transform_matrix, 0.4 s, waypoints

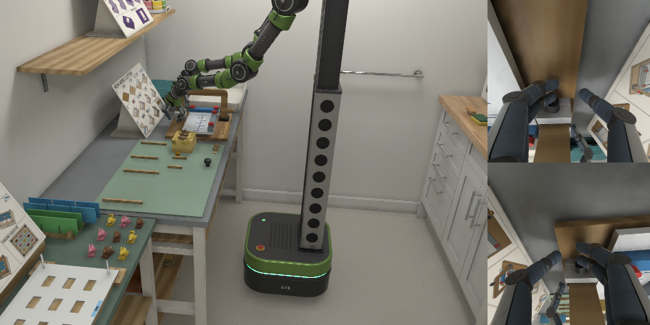R 653 -186 48, -2 36 -93, -100 -7 0, 21, tips 0 -19 145, 12 19 147, -12 19 147. L 648 -55 46, 7 -28 -96, 100 1 7, 31, tips 0 24 145, 12 -23 147, -12 -26 147. Base. Camera 76 2134 949, 8 -88 -46, -99 -10 3
right matrix: 0.067 -0.997 -0.022 0.653 -0.930 -0.071 0.360 -0.186 -0.361 -0.003 -0.933 0.048; gripper: 0.021; thumb: 0.000 -0.019 0.145; index: 0.012 0.019 0.147; middle: -0.012 0.019 0.147
left matrix: 0.011 0.997 0.072 0.648 0.959 0.010 -0.282 -0.055 -0.282 0.073 -0.957 0.046; gripper: 0.031; thumb: 0.000 0.024 0.145; index: 0.012 -0.023 0.147; middle: -0.012 -0.026 0.147
base: 0.000 0.000 0.000

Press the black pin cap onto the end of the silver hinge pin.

right matrix: 0.055 -0.998 -0.019 0.652 -0.927 -0.058 0.369 -0.195 -0.370 -0.002 -0.929 0.048; index: 0.012 0.019 0.146; middle: -0.012 0.020 0.146
left matrix: -0.008 0.997 0.079 0.646 0.955 0.032 -0.296 -0.047 -0.298 0.073 -0.952 0.048; thumb: 0.000 0.025 0.145; middle: -0.012 -0.024 0.147
